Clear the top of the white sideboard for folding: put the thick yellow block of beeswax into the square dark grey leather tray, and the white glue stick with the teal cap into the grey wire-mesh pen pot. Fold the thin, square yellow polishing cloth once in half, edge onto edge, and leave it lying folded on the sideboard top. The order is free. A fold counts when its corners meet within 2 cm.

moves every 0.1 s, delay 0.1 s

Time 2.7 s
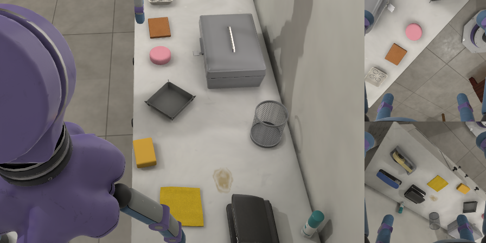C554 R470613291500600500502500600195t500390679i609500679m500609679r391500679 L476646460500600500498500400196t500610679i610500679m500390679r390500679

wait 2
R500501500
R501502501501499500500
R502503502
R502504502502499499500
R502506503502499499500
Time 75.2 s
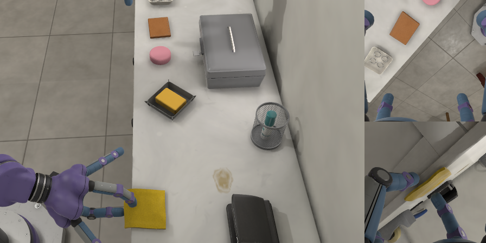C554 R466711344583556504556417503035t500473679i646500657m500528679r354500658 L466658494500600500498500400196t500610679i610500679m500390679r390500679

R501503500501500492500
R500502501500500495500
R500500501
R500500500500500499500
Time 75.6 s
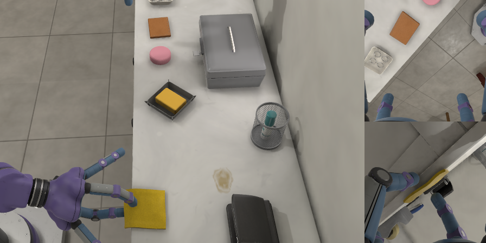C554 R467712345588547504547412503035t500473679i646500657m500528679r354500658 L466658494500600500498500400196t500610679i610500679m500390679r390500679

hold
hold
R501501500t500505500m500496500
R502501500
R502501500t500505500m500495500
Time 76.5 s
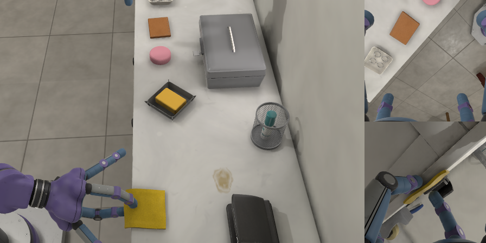C554 R467712344588547504547412503020t500481679i646500657m500521679r354500658 L466658494500600500498500400196t500610679i610500679m500390679r390500679

Rt500506500m500495500
Rt500506500m500495500
Rt500506500m500494500
Rt500506500m500494500
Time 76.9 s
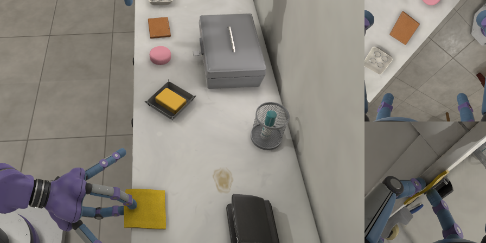C554 R467712344588547504547412503008t500488679i646500657m500516679r354500658 L466658494500600500498500400196t500610679i610500679m500390679r390500679

Rt500506499m500494499
Rt500508500m500493499
Rm500491500
Rt500507498m500493497
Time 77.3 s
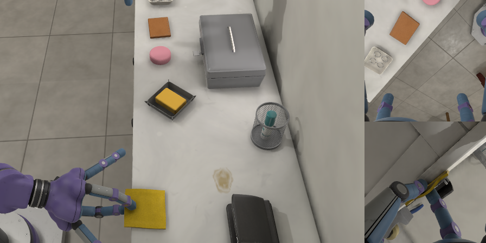C554 R467712344588547504547412503001t500492681i646500657m500513681r354500658 L466658494500600500498500400196t500610679i610500679m500390679r390500679

Rt500511495i498500502m500485492r502500501
Rt500515492i493500506m500481488r506500505
Ri491500508r508500506
Ri491500507r508500506
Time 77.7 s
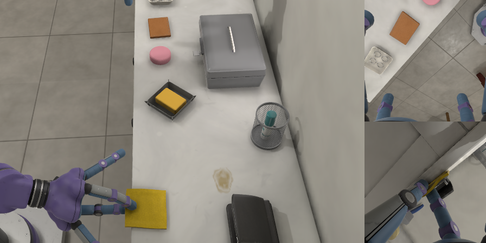C554 R467712344588547504547412503000t500494682i644500659m500514683r357500660 L466658494500600500498500400196t500610679i610500679m500390679r390500679

Ri492500506r508500506
Ri492500506r508500506
Ri492500505r508500505
R502499500i492500505r508500505
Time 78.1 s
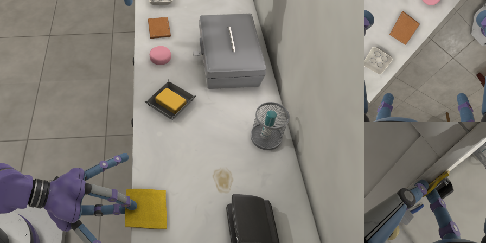C554 R467712344588547504547412503000t500494682i634500668m500514683r366500667 L466658494500600500498500400196t500610679i610500679m500390679r390500679

R500497500i496500503r508500505
R497496499500500500500i495500503r508500505
R497495499500500503500r509500505
R499494500500500505500i499500500r506500503
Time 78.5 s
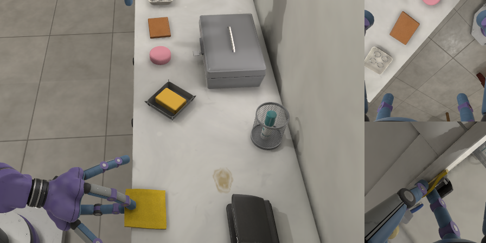C554 R466711344588547504547412503000t500494682i627500672m500514683r376500673 L466658494500600500498500400196t500610679i610500679m500390679r390500679

R501494500500500507500i499500500
R501495500499500508500i498500501r503500501
R502495500499500509500i496500502
R502496501499500509500i496500502r502500501
